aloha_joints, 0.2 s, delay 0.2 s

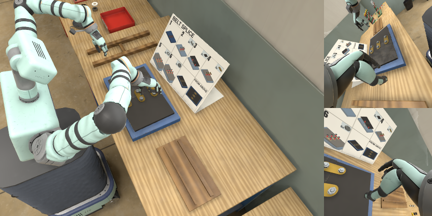R joints 144 54 -111 111 114 -90 133, 535 -107 1021, 2 -1 -100, 91 -42 3, 48, tips 12 -2 103, 12 81 105, 6 37 62. L joints 119 106 -93 125 143 -63 -10, 426 247 1000, 0 -1 -100, -43 90 -1, 17, tips 13 -19 104, 13 -60 105, 5 -37 62. Torso joints 156. Base. Camera 287 -716 1887, 25 50 -83, 90 -44 0
[2.072, 1.844, -1.626, 2.189, 2.499, -1.106, -0.180, 0.21, 0.013, -0.019, 0.104, 0.013, -0.060, 0.105, 0.005, -0.037, 0.062, 2.511, 0.947, -1.938, 1.936, 1.986, -1.572, 2.323, 0.59, 0.012, -0.002, 0.103, 0.012, 0.081, 0.105, 0.006, 0.037, 0.062, 0.156, 0.000, 0.000, 0.000]

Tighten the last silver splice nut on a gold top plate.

done
